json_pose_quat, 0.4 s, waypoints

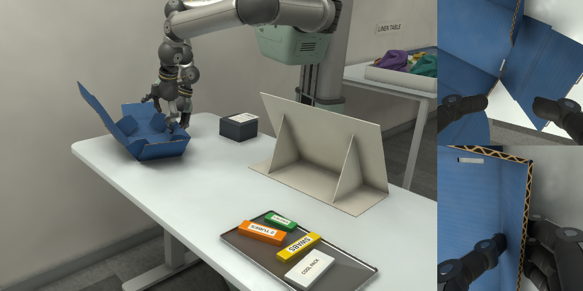R 466 -133 788, 31 5 -95, -94 -14 -32, 0, tips 0 -11 145, 23 7 146, 0 4 147, -23 2 146. L 555 96 928, 6 -29 -96, -30 91 -29, 40, tips 0 30 129, 23 -102 130, 0 -28 131, -23 -101 130. Base. Camera 822 1364 1361, -32 -87 -38, -94 34 2
{"right": {"position": [0.466, -0.133, 0.788], "rotation": [0.123, -0.749, 0.643, -0.103], "gripper": 0.000, "thumb": [0.000, -0.011, 0.145], "index": [0.023, 0.007, 0.146], "middle": [0.000, 0.004, 0.147], "ring": [-0.023, 0.002, 0.146]}, "left": {"position": [0.555, 0.096, 0.928], "rotation": [0.008, -0.157, 0.976, -0.149], "gripper": 0.040, "thumb": [0.000, 0.030, 0.129], "index": [0.023, -0.102, 0.130], "middle": [0.000, -0.028, 0.131], "ring": [-0.023, -0.101, 0.130]}, "base": [0.000, 0.000, 0.000]}

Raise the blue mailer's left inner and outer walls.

{"right": {"position": [0.463, -0.123, 0.788], "rotation": [0.123, -0.753, 0.638, -0.101], "thumb": [0.000, 0.007, 0.136], "index": [0.023, -0.006, 0.139], "middle": [0.000, -0.007, 0.141], "ring": [-0.023, -0.007, 0.141]}, "left": {"position": [0.551, 0.103, 0.928], "rotation": [-0.055, -0.251, 0.945, -0.204], "index": [0.023, -0.104, 0.128], "ring": [-0.023, -0.103, 0.128]}}
